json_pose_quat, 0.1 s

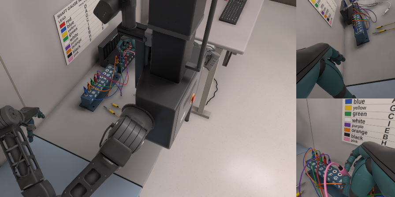R 368 -312 196, -1 59 -81, 92 32 23, 1, tips 17 35 106, 21 57 109, 6 45 63, -10 44 55. L 444 286 226, 0 0 -100, -34 94 0, 96, tips 15 12 123, 21 -106 124, 4 -106 125, -13 -107 122. Base. Camera -211 666 1148, 26 -60 -76, -90 -43 3
{"right": {"position": [0.368, -0.312, 0.196], "rotation": [0.174, -0.522, -0.794, -0.257], "gripper": 0.001, "thumb": [0.017, 0.035, 0.106], "index": [0.021, 0.057, 0.109], "middle": [0.006, 0.045, 0.063], "ring": [-0.010, 0.044, 0.055]}, "left": {"position": [0.444, 0.286, 0.226], "rotation": [0.000, 0.175, -0.985, -0.001], "gripper": 0.096, "thumb": [0.015, 0.012, 0.123], "index": [0.021, -0.106, 0.124], "middle": [0.004, -0.106, 0.125], "ring": [-0.013, -0.107, 0.122]}, "base": [0.000, 0.000, 0.000]}

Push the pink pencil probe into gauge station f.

{"right": {"position": [0.378, -0.266, 0.204], "rotation": [0.222, -0.562, -0.746, -0.279], "gripper": 0.000, "thumb": [0.020, 0.048, 0.099], "index": [0.021, 0.043, 0.099]}, "left": {"position": [0.444, 0.287, 0.225]}}
